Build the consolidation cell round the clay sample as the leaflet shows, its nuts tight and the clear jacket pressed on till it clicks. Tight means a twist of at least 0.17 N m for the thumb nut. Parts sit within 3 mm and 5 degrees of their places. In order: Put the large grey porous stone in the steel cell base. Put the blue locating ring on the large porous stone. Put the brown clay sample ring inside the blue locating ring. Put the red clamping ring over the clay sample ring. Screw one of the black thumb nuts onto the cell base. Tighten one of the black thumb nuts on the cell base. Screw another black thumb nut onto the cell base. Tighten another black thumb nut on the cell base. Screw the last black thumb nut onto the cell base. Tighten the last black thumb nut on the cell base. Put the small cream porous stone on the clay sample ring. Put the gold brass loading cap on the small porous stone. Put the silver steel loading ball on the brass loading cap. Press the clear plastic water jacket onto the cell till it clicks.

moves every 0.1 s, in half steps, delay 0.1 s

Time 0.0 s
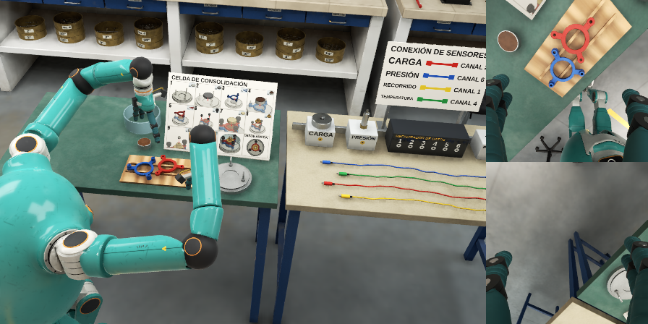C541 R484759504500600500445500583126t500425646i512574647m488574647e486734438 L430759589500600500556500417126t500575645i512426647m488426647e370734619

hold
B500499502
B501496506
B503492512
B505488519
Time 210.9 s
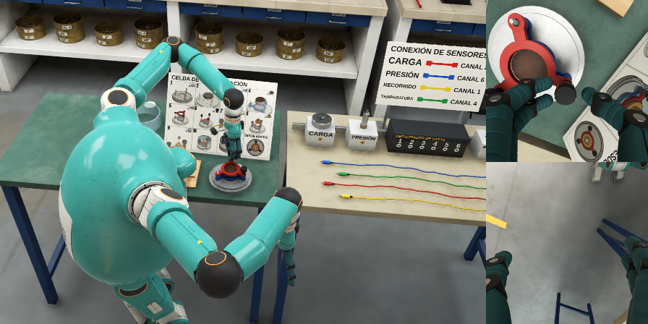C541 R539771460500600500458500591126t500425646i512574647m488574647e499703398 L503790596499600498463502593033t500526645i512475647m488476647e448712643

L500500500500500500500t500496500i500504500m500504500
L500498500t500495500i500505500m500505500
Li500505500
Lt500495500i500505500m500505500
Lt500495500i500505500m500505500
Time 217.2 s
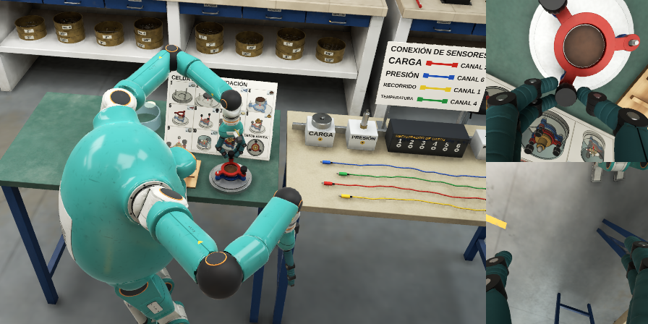C541 R539771460499600500458500591126t500425646i512574647m488574647e499703397 L503791595502600499411502455022t500520646i512481647m488482646e446722645

L502498499500396500500
L502500499500396500500
L503498498500396500500
L502500499500396500500
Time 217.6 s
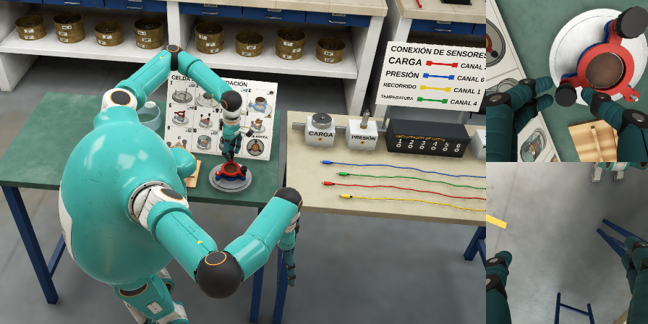C541 R539771460500600500458500591126t500425646i512574647m488574647e499703398 L503790595502600501470502405032t500525646i512476647m488476646e447722645

L500502500500394500500e505494497
L501500502500394500500
L504500502500396500500
L504500502500396500500
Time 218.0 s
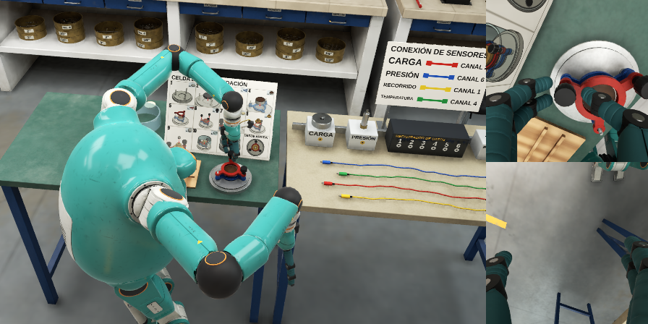C541 R539771460500600500458500591126t500425646i512574647m488574647e499703397 L503790595501600502546502411033t500525646i512476647m488476646e448721644

L501500502500394500500
L501500502500394500500
L501500502500396500500e503494498
L499500503500396500500
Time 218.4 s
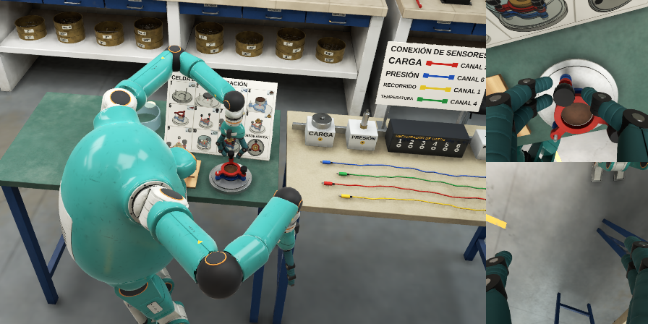C541 R539771460500600500458500591126t500425646i512574647m488574647e499703398 L504790595499600502596501471033t500525646i512476647m488476646e449722644

L499500503500396500500
L499502503500396500500
L499500503500394500500
L498500501500394500500
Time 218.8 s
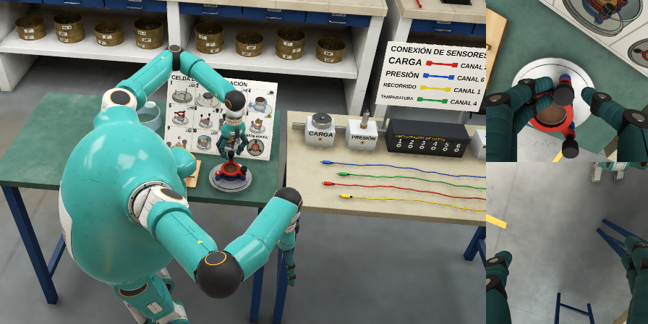C541 R539771460500600500458500591126t500425646i512574647m488574647e499703398 L504791596498600501588501547033t500525646i512476647m488476646e449721644

L498500501500396500500e497492499
L498500501500396500500
L497498499500396500500
L496502498498396501500
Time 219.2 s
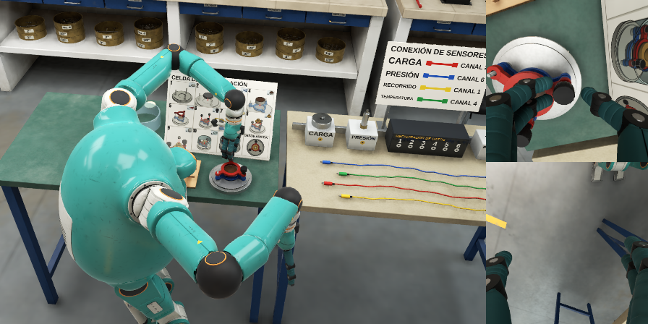C541 R539771460500600500458500591126t500425646i512574647m488574647e499703397 L504790596498600499529501596033t500525646i512476647m488476646e448720644

L499500498498402501500
L500500500500438500500
hold
hold
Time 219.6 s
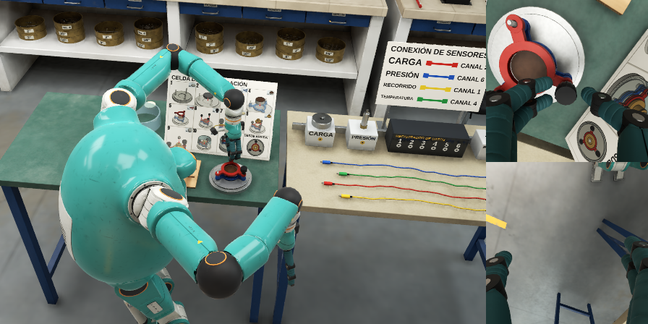C541 R539771460500600500458500591126t500425646i512574647m488574647e499703397 L503790596499600498464502593033t500525646i512476647m488476646e447721645

hold
L498498501500500500500t500494500i500505500m500504500
L498496501
Li500505500m500504500
Lt500494500i500505500m500504500
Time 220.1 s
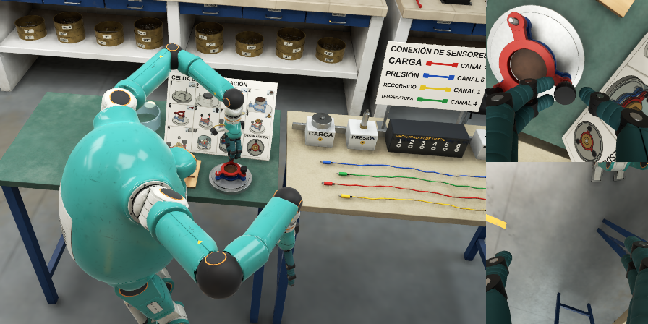C541 R539771460500600500458500591126t500425646i512574647m488574647e499703397 L503790596499600498463502593026t500522646i512478647m488478646e447720645

Lt500495500i500505500m500504500
Lt500495500i500505500m500504500
Lt500500499i500501500m500504501
Lt500500499i500500499m500505500
